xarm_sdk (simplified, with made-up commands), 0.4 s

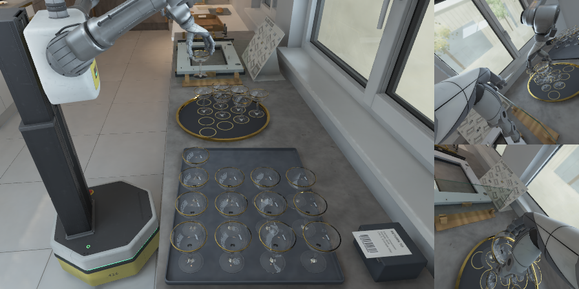R 572 55 257, -1 -1 -100, 95 31 -1, 76, tips 11 6 134, 25 96 135, 7 100 135, -11 98 131. L 517 348 384, 23 -21 -95, -71 63 -31, 104, tips 9 10 133, 25 -112 135, 6 -113 135, -11 -113 131. Base. Camera 227 -1237 704, 26 77 -58, 95 -32 0
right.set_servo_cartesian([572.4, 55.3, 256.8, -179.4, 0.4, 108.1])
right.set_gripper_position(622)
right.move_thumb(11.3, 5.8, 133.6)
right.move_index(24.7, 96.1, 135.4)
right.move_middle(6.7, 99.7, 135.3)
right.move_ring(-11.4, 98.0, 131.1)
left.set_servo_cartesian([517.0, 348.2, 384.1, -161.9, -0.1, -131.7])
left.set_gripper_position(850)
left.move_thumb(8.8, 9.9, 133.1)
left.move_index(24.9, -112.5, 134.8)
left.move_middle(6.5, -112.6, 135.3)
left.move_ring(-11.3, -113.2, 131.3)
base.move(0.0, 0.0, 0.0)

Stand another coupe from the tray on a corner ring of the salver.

right.set_servo_cartesian([581.7, 86.1, 206.5, -180.0, -0.3, 112.4])
right.set_gripper_position(499)
right.move_thumb(8.2, 16.6, 133.9)
right.move_index(24.0, 90.3, 135.6)
right.move_middle(6.7, 95.8, 135.2)
right.move_ring(-10.4, 95.0, 131.2)
left.set_servo_cartesian([517.0, 348.4, 384.2, -161.9, -0.1, -131.8])
left.move_middle(6.5, -112.5, 135.3)
base.move(0.1, 0.0, 0.0)
